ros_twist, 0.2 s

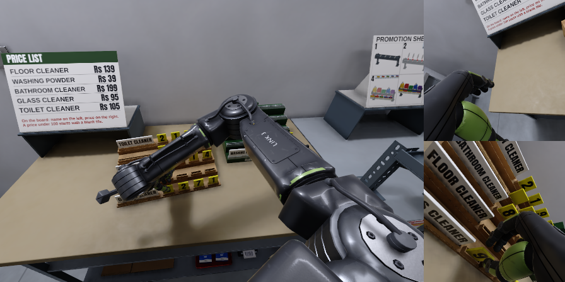R 478 -132 67, -7 -34 -94, 93 -36 6, 16, tips 15 31 125, 24 63 126, 6 63 126, -10 40 66, -21 39 59. L 450 277 335, 0 0 -100, -100 0 0, 96, tips 15 12 123, 21 -106 124, 4 -106 125, -13 -107 122, -28 -104 102. Base. Head -36 40. Camera 92 -48 570, 62 -45 -64, -59 -81 0

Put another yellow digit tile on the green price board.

right_twist: {linear: {x: 0.002, y: -0.001, z: -0.044}, angular: {x: -0.01, y: 0.01, z: 0.00}}
right_gripper: {position: 0.016}
right_thumb: {thumb_x: 0.000, thumb_y: 0.008, thumb_z: 0.000}
right_index: {index_x: 0.000, index_y: -0.008, index_z: 0.000}
right_middle: {middle_x: 0.000, middle_y: -0.008, middle_z: 0.000}
right_ring: {ring_x: 0.000, ring_y: 0.000, ring_z: 0.000}
right_little: {little_x: 0.000, little_y: 0.000, little_z: 0.000}
left_twist: {linear: {x: 0.000, y: 0.000, z: 0.000}, angular: {x: 0.00, y: 0.00, z: 0.00}}
left_gripper: {position: 0.096}
left_thumb: {thumb_x: 0.000, thumb_y: 0.000, thumb_z: 0.000}
left_index: {index_x: 0.000, index_y: 0.000, index_z: 0.000}
left_middle: {middle_x: 0.000, middle_y: 0.000, middle_z: 0.000}
left_ring: {ring_x: 0.000, ring_y: 0.000, ring_z: 0.000}
left_little: {little_x: 0.000, little_y: 0.000, little_z: 0.000}
cmd_vel: {linear: {x: 0.000, y: 0.000}, angular: {z: 0.00}}
head: {pan: 0.00, tilt: 0.00}
